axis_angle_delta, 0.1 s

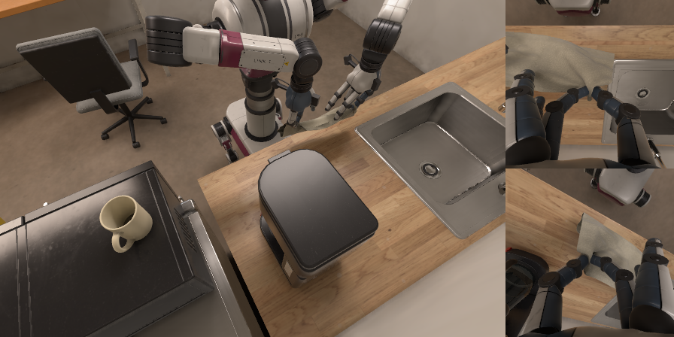R 445 -84 1081, 0 1 -100, -51 86 0, 0, tips 0 -11 145, 23 87 141, 0 7 147, -23 80 144. L 484 115 1089, 0 -1 -100, 8 100 -1, 0, tips 0 10 145, 23 -85 142, 0 -7 147, -23 -80 144. Camera 886 -437 1723, -47 20 -86, 46 88 -5

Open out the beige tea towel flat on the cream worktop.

right position: -0.2 0.0 1.1; rotation: -0.43 0.90 0.03 0.3; thumb: 0.0 1.7 -0.8; index: 0.0 0.2 -0.1; middle: 0.0 -2.5 -1.4; ring: 0.0 -0.2 0.0
left position: -0.1 0.0 1.2; rotation: 0.30 0.95 0.09 0.3; thumb: 0.0 -1.7 -0.8; index: 0.0 0.4 0.2; middle: 0.0 2.5 -1.4; ring: 0.0 0.2 0.1
